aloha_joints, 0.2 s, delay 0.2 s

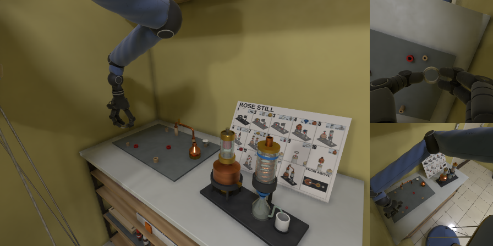R joints 72 3 -107 87 -71 -17 73, 619 182 118, 0 1 -100, -19 98 1, 29, tips 0 -27 158, 15 25 160, -15 24 160. Torso joints 943. Base. Camera 102 -747 535, 68 62 -38, 65 -75 -5
[1.260, 0.047, -1.866, 1.518, -1.235, -0.301, 1.273, 0.19, 0.000, -0.027, 0.158, 0.015, 0.025, 0.160, -0.015, 0.024, 0.160, 0.943, 0.000, 0.000, 0.000]

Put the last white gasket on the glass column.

[1.345, 0.164, -1.900, 1.675, -1.230, -0.265, 1.359, 0.09, 0.000, -0.025, 0.157, 0.015, 0.022, 0.159, -0.015, 0.022, 0.159, 0.942, 0.000, 0.000, 0.000]
